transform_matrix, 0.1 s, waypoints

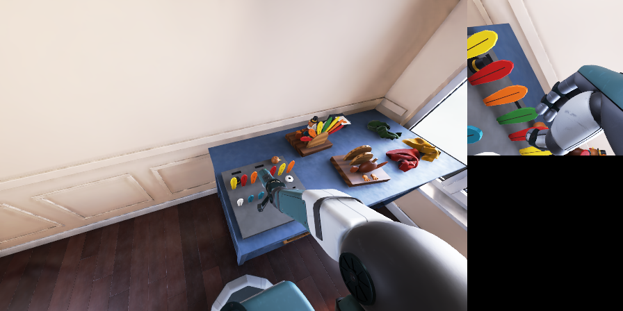R 243 552 203, 36 21 -91, -7 98 20, 23, tips 15 28 124, 21 65 125, 4 66 125. Base. Head 70 50. Camera -34 246 855, 22 60 -77, 94 -34 0
matrix: -0.929 -0.073 0.364 0.243 0.005 0.978 0.209 0.552 -0.371 0.196 -0.908 0.203; gripper: 0.023; thumb: 0.015 0.028 0.124; index: 0.021 0.065 0.125; middle: 0.004 0.066 0.125
base: 0.000 0.000 0.000
head: 1.222 0.874

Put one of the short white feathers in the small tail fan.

matrix: -0.928 -0.072 0.364 0.242 0.006 0.978 0.208 0.552 -0.371 0.195 -0.908 0.203
base: -0.045 0.000 -0.003
head: 1.218 0.874
